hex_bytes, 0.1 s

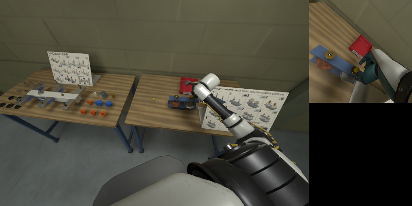R 271 535 523, 0 100 0, 11 0 99, 21, tips 15 22 124, 15 72 125, 6 43 74, -10 40 66, -21 39 59. Base. Head -22 50. Camera 692, 0 77 64, 100 0 0

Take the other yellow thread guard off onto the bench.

7FD7FD838800800800D4280080080080080080080080080080080E7F8800800800800800800800800
